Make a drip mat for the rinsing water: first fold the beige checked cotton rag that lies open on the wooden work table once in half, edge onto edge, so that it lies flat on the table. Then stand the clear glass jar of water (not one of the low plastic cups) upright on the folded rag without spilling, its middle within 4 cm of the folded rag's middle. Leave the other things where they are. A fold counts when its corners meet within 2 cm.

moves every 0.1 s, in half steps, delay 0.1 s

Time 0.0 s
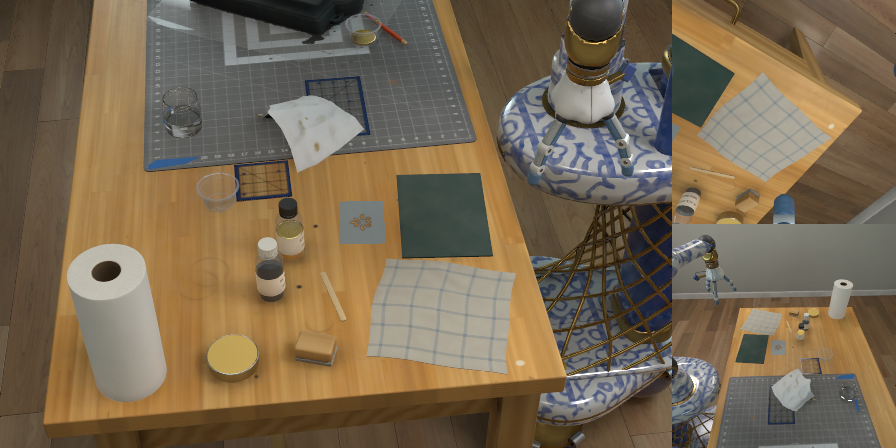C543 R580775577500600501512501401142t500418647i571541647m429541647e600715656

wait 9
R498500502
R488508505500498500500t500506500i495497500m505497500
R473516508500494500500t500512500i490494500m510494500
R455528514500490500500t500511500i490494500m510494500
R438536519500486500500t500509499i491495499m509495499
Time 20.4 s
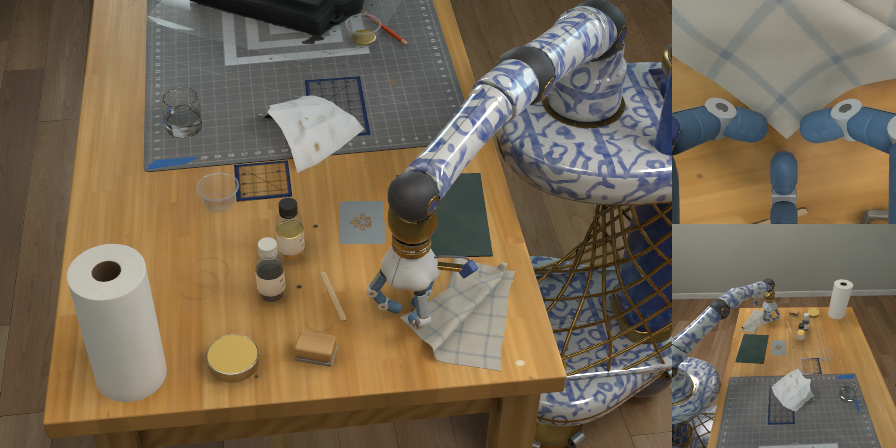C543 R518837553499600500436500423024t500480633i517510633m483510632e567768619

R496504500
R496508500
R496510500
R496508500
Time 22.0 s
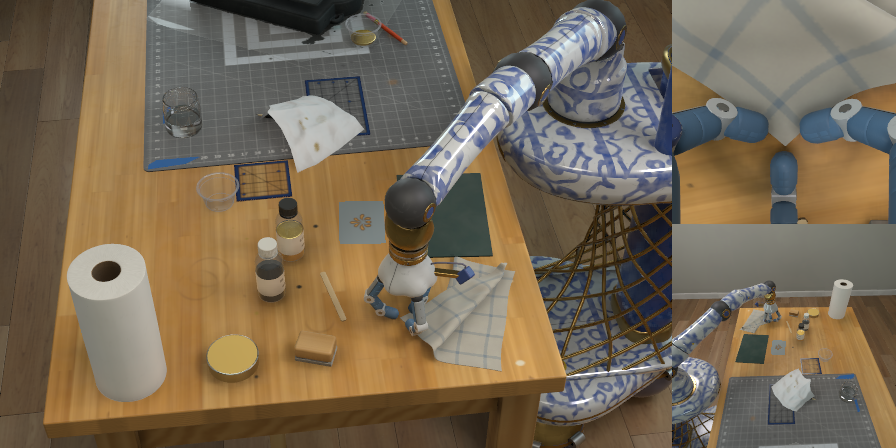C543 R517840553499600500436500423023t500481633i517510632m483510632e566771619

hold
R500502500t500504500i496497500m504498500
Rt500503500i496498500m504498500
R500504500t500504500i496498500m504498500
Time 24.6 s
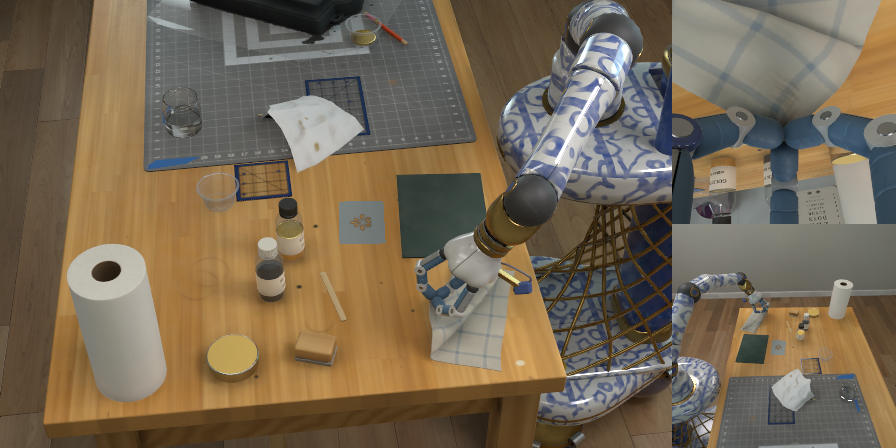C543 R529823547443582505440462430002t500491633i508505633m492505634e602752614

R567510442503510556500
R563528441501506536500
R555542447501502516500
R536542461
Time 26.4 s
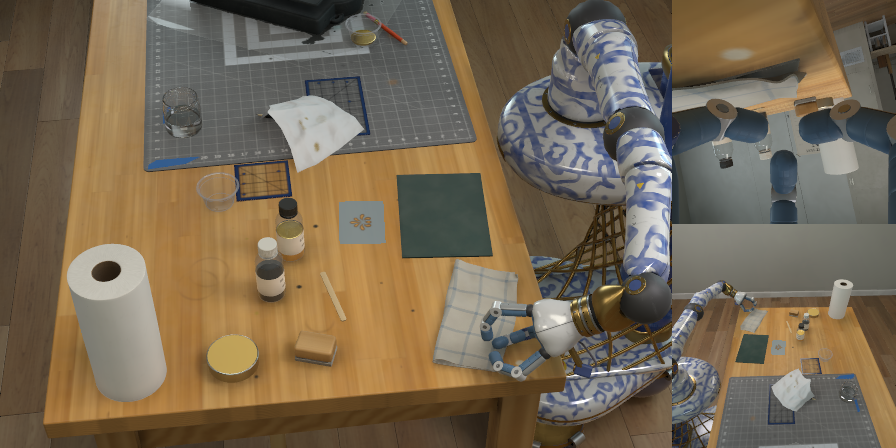C543 R548830530416553511455442433023t500480633i517510632m483510633e611788603

hold
hold
R496498500493504487500t500504500i498499501m503499500
R494496497484510473500t500506500i496498501m505498500
R490494499477516462500i496498500e432506502
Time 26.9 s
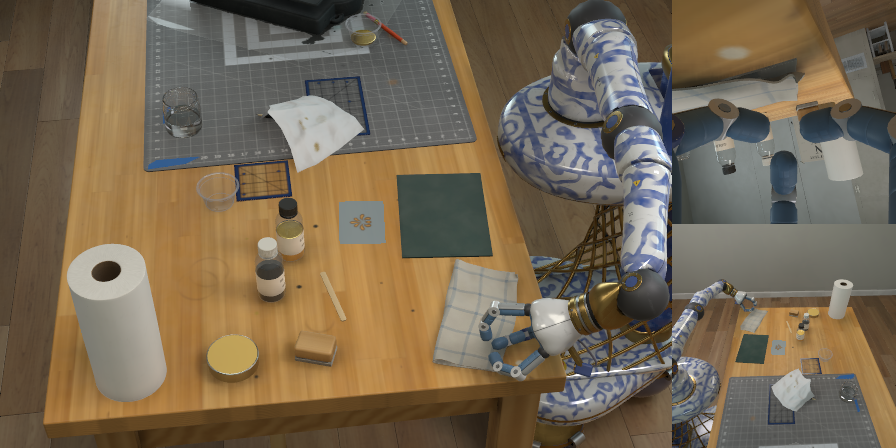C543 R548830530420558511450442436021t500482633i517510633m484509633e610787603

R488494499472520453500t500505500i495497500m504497500e433488508
R486494501470522449500t500504500i495497500m504497500e443474511
R488494501470520447500t500505500i495497500m504497500e439476513
R486498499470520447500t500505500i495497500m505497500e442468515
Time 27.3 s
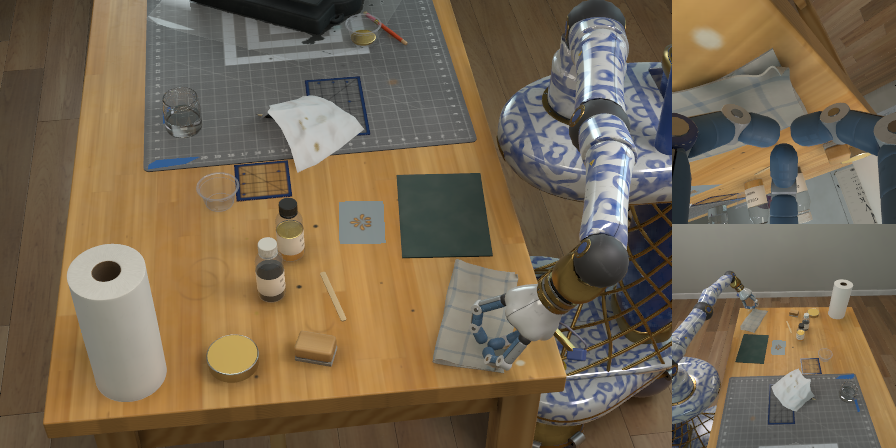C543 R546830529446584507423454455008t500489633i511506633m489506633e597785604

R484500499470520447500t500505500i495497500m505497500e440474517
R486502497470520449500t500505500i495497500m505497500e448462520
R486508497472520451500t500502499i498499499m502499499e456452522
R492522499479514464500t500504497i495497496m504498496
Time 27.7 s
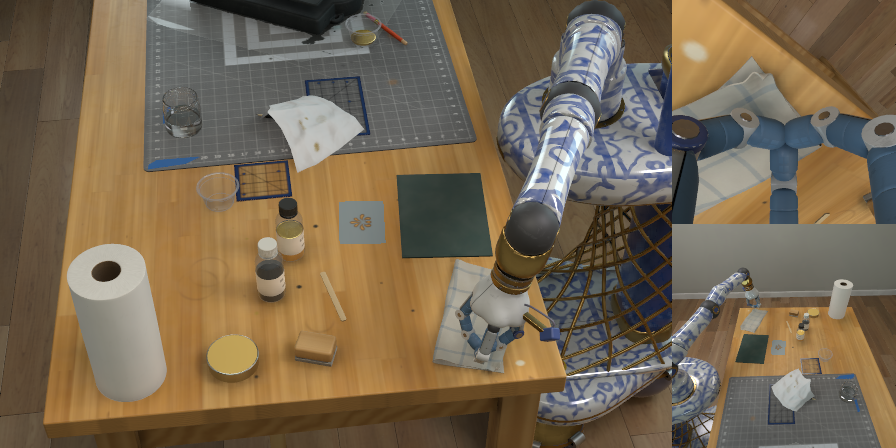C543 R544831528481598493405480476000t500493634i507504634m493504634e585778608

R500536498488508479500t500504497m505497496
R518532496497504490500
R533518493
R539508491
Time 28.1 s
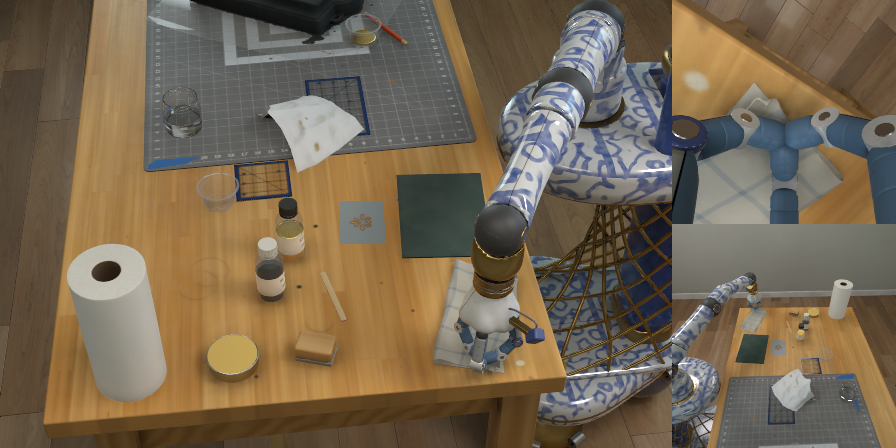C543 R547838527495599487402493482000t500493634i507504634m493504633e582773610

R531502493
R516502495t500505497i494496496m505497497
Rt500506496i493496495m506496496
hold
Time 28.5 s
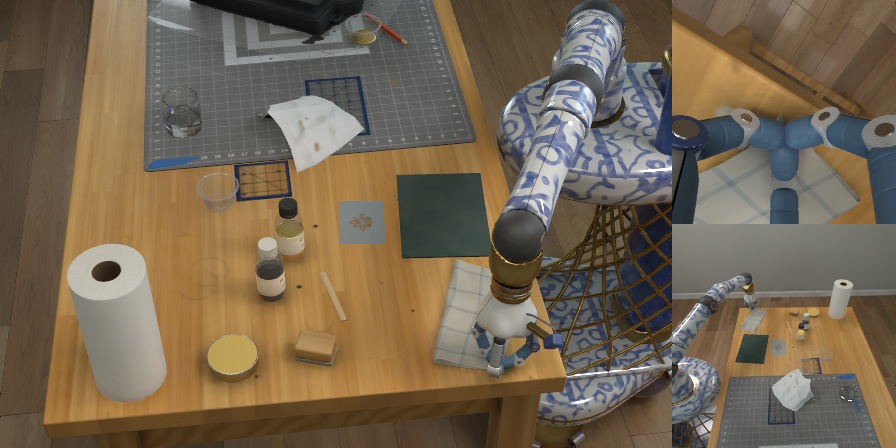C543 R552839526495599487402493482000t500493634i507504634m494504633e586771610

hold
R502500500
R502504500
R502508500
R504510500
R504508500
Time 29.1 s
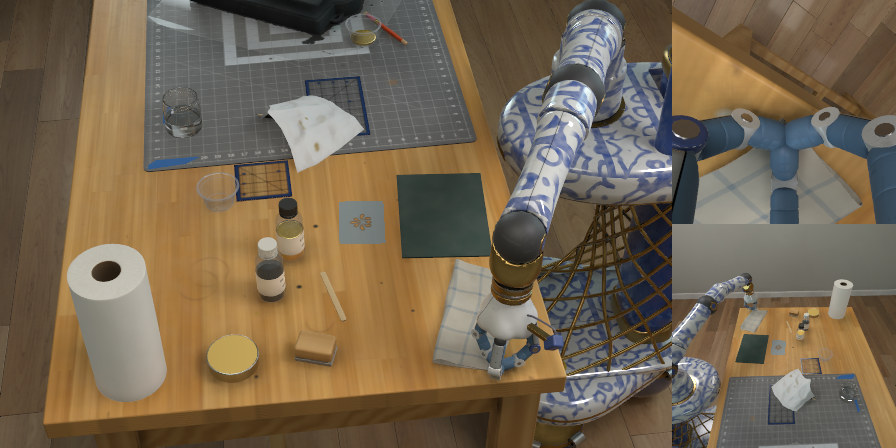C543 R552839526495599487402493482000t500494634i507505634m494504633e586771610

R500498500t500505497
R498498500
hold
hold
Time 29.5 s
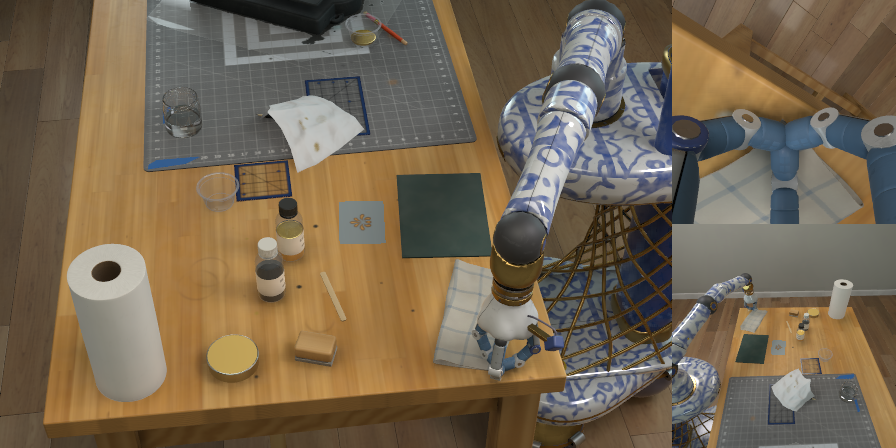C543 R552840526495599487402493482000t500494633i506504634m494504633e586771609

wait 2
R500482502
R502466504
R502458520500500498500
R504460541502500498500
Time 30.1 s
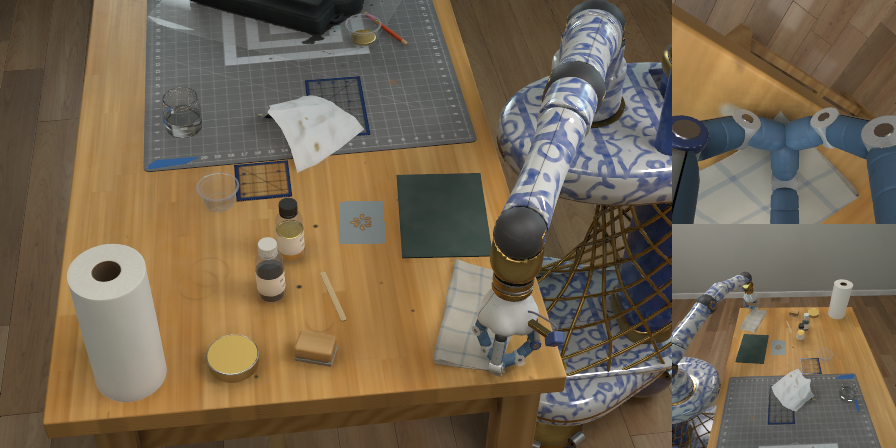C543 R552836526495599487402493482000t500494633i506504634m494504633e586769610

R506472567506500499500
R508488589510500497500
R508498597510500495500
R507500599510500497500
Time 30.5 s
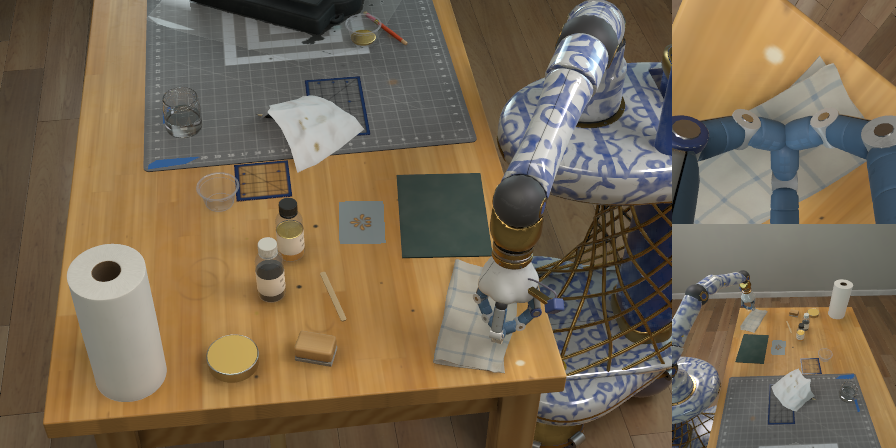C543 R553831540497599491402495482000t500494633i506504634m494504633e590750618

R509502599510500497500t500504498i496497497m504497498
R510506597510500497500
R508520587508500497500t500503498m503498498
R509530575506500497500m503498497
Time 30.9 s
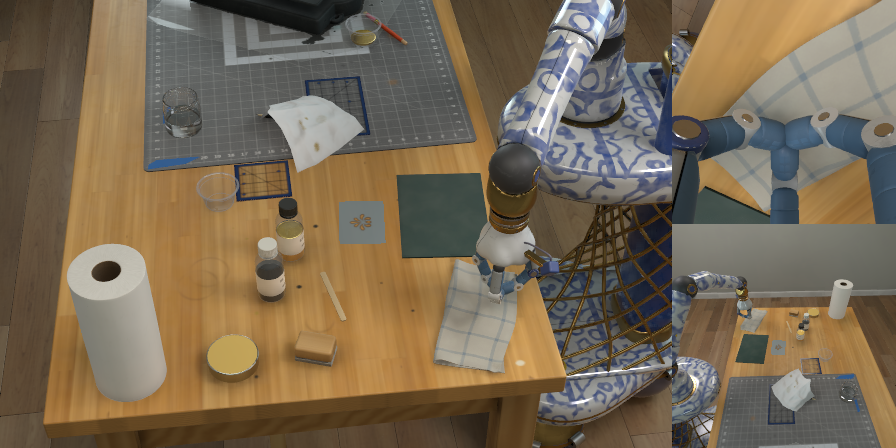C543 R555831561499600496402498482000t500494634i507504634m494504633e592735628

R521532558
R533526541
R536518527i496498496
R528508519502500500500t500502498
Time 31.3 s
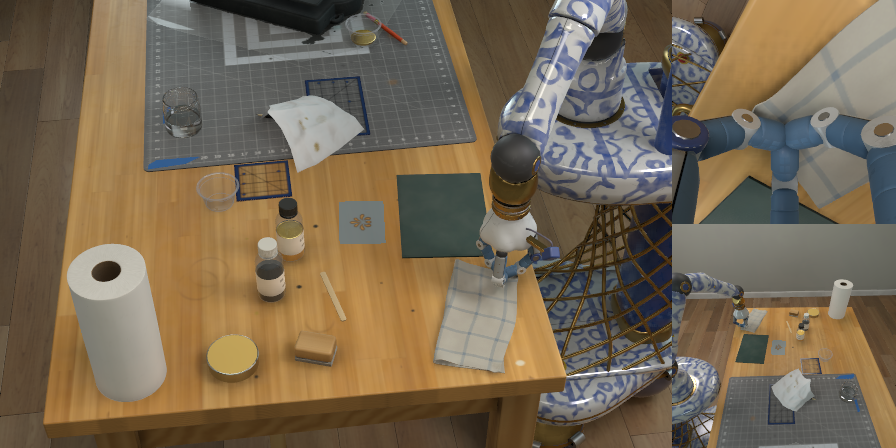C543 R560837574500600499402500482000t500494633i507504634m493504633e594730634

R517502512t500503497i495497496m505497497
Rt500504497i494496495m505497496
hold
Rm505497496
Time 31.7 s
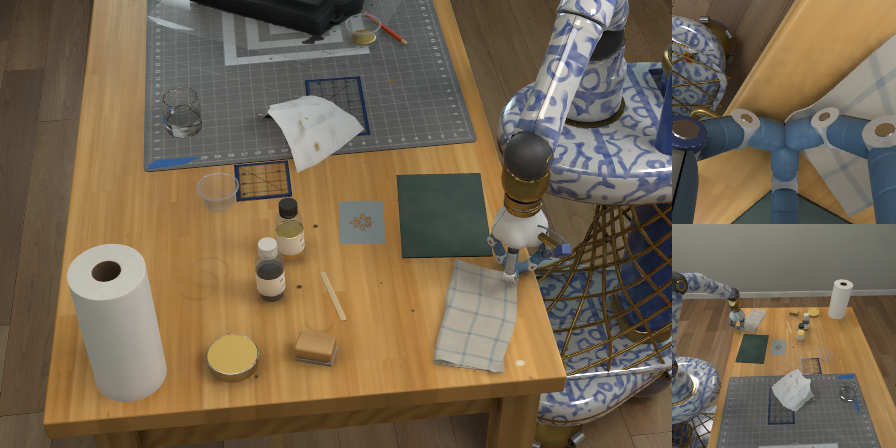C543 R563839577500600499402500482000t500494633i507504633m494504633e596728635

R500500500t500505498i494496496m506496497
R502504500
R502508500t500505497
R502508500
R502508502
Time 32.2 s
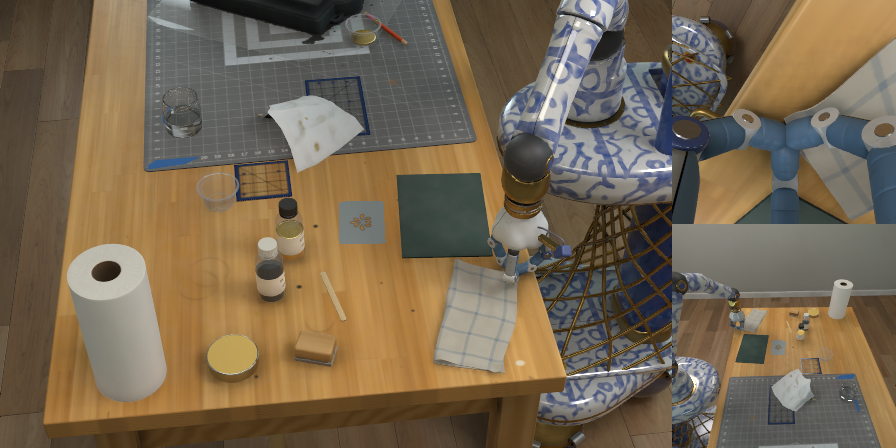C543 R564839577500600500402500482000t500494633i507505634m494504633e596728635

R500500500
R500498500
hold
hold
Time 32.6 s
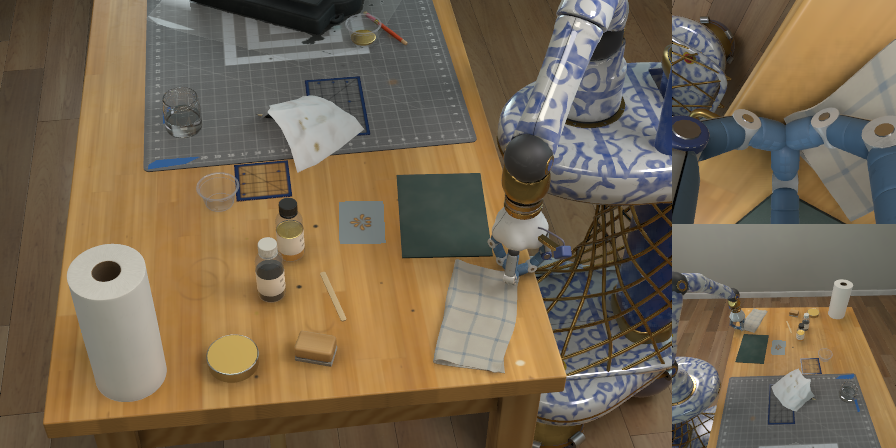C543 R564839577500600500402500482000t500494633i506505634m494504633e596728635

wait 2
R500480502t500503499i496497497m503497498
R500458502t500489506i509505506m490505507
R496428504t500466513i530517512m472515511
R487406507t500455512i540522512m465520511
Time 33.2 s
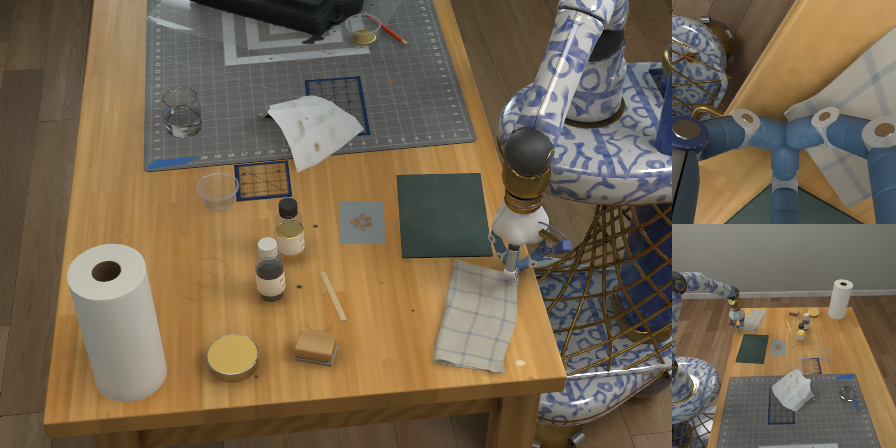C543 R564835577500600499402500482001t500492635i508505635m492505635e597727637

R468398525500500504500t500468506i533518506m467519507
R444404543501502506500t500481500i518510501
R421426557501502508500
R408452566499502510500t500496500
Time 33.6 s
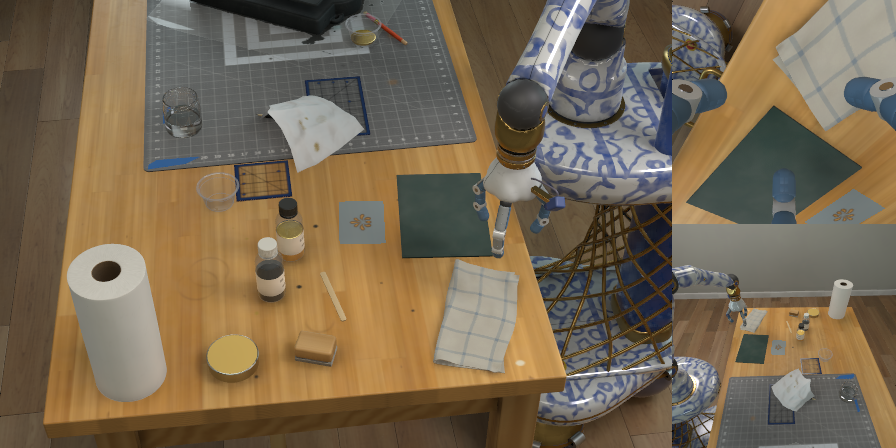C543 R557815582498600499402498482088t500449647i546526647m455526647e597720647

R401474574499504510500t500499500
R399486577501504512500t500499500
R395494577501502512500t500499500
R397496575499502512500
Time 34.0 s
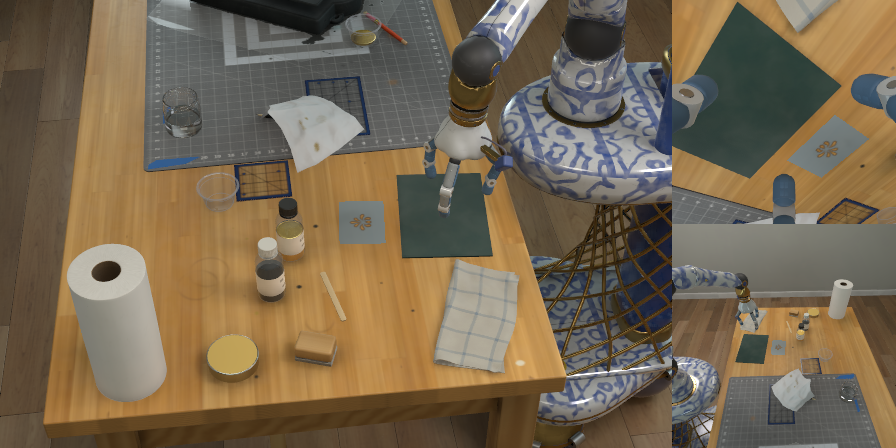C543 R535807597490600498402490485095t500445646i548528646m452528647e593717655

R397496575499504512500
R399494575501504512500
R397494577501504512500
R397496577499502512500
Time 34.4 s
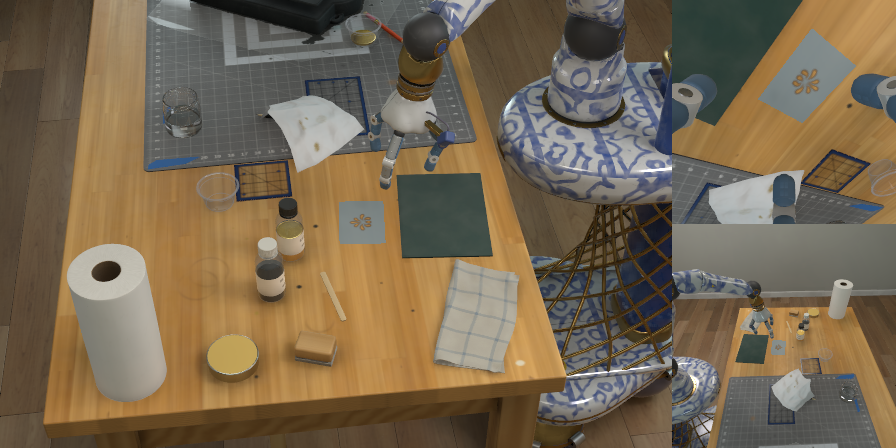C543 R513806613483598498402483487095t500444646i548528646m452528647e587717658

R397496575499502512500
R397496575499504514500e460516500
R397496577499504514500
R399494577499502512500
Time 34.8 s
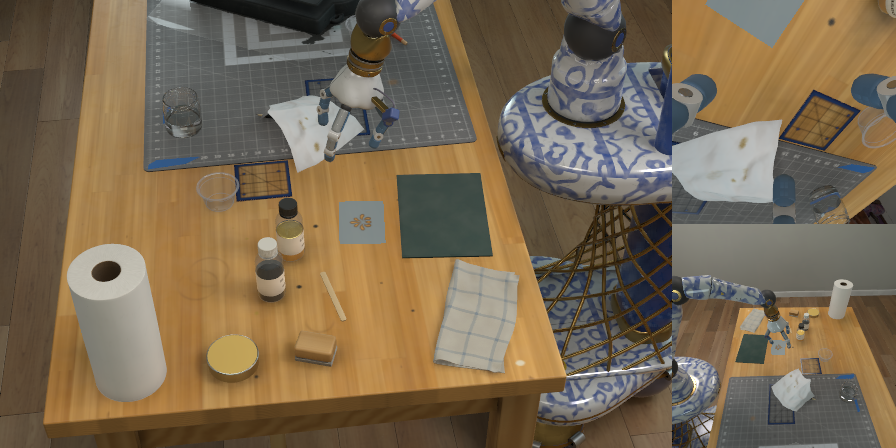C543 R490806629475597497404474489095t500444646i548528646m452528647e578720659

R397494577499502512500
R397496575501504512500
R397496575501504514500
R397494575499504514500
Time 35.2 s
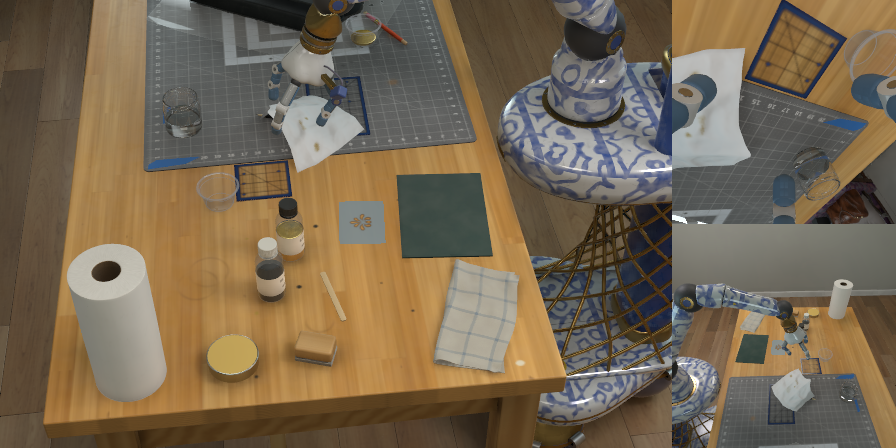C543 R467805646467594498406467491095t500444646i548528646m452528647e566726661

R399494575497502512500
R399496575499502512500
R397496575499504514500
R397498573499504514500
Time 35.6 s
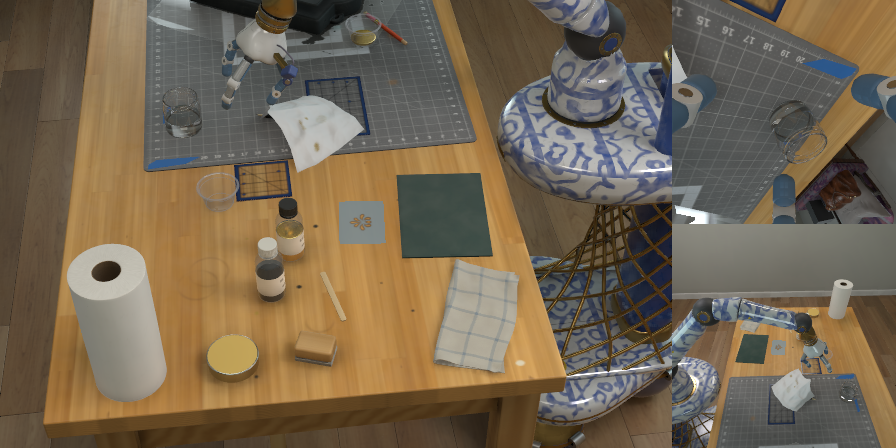C543 R445803662460591498409460493095t500444646i548528646m452528647e551735667

R404504570499502512500
R415510559499502512500
R438516539
R464520521
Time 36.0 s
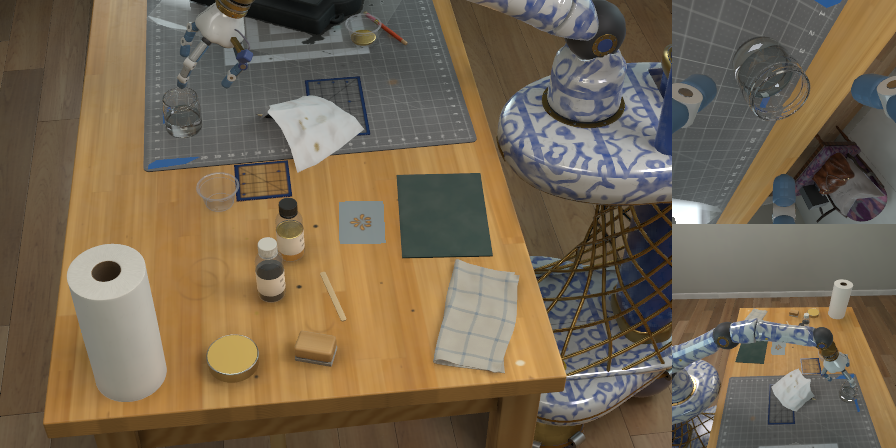C543 R424804677453588498412453495095t500444646i548528646m452528647e535754677

R483514507500500504500
hold
hold
hold
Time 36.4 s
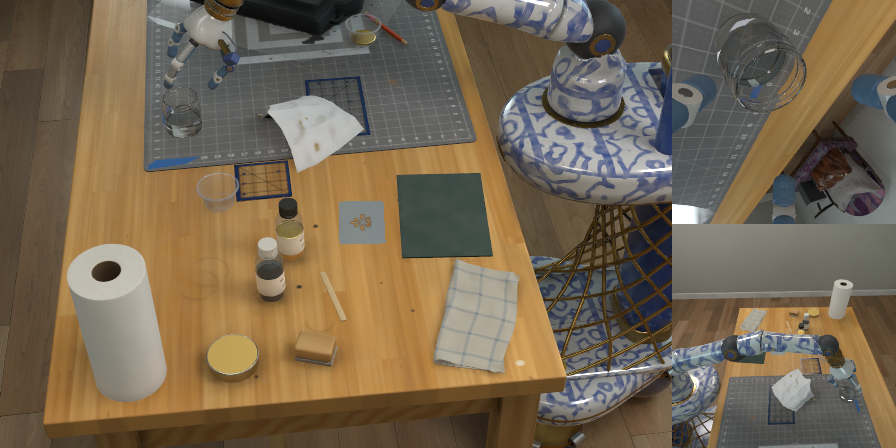C543 R419807679451587498413451496095t500444646i548528646m452528647e531762681

hold
hold
R500498500
R498498500
hold
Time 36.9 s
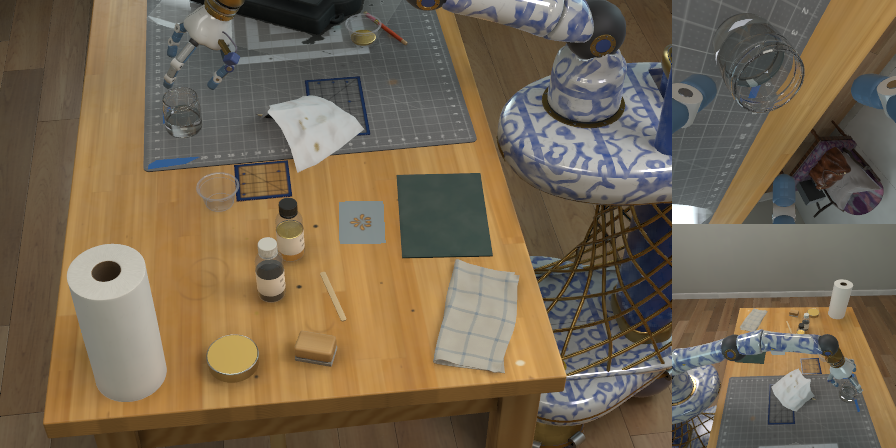C543 R419807679450587498413450496095t500444646i548528646m452528647e531762680

hold
hold
R500514500
R498530498
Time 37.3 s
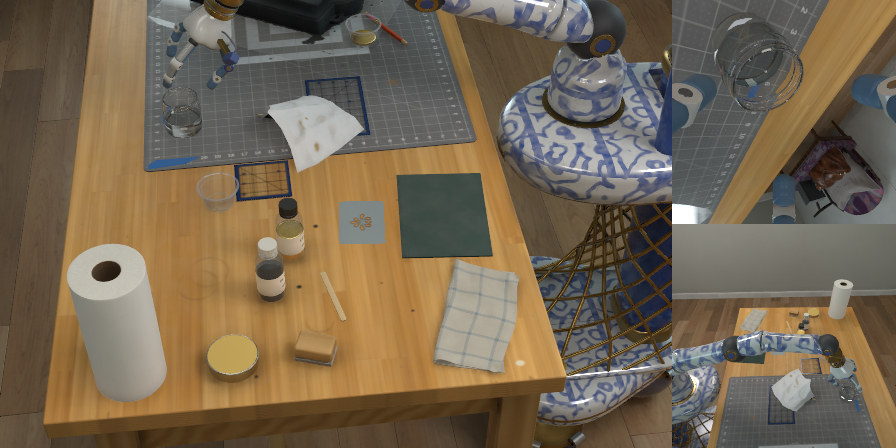C543 R419807679450587498413450496095t500444646i548528646m452528647e530763681

R494548495
R492562497
R492570497498500500500
R492566497
